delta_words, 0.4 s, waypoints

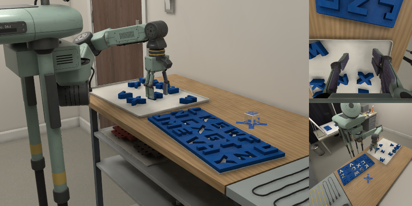R 4 438 1530, 0 100 0, -82 0 -57, 63. Base. Camera 517, -1 30 95, 100 2 0

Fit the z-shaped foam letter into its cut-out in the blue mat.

R left 11 down 12 away 165 ccw 9
